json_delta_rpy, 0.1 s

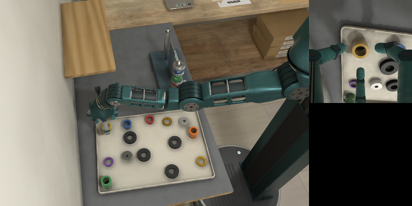R 716 -158 60, -1 0 -100, -90 43 1, 63, tips 0 -40 152, 35 20 153, -34 20 153. Base. Camera 645 484 1124, -12 -55 -83, -98 19 2

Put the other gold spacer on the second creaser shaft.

{"arm": {"position": {"x": 0.0, "y": 0.2, "z": -7.9}, "grip": 0.37, "thumb": {"thumb_x": 0.0, "thumb_y": 2.9, "thumb_z": -0.5}, "index": {"index_x": -2.6, "index_y": -1.1, "index_z": -0.5}, "middle": {"middle_x": 1.8, "middle_y": -1.3, "middle_z": 0.0}}}
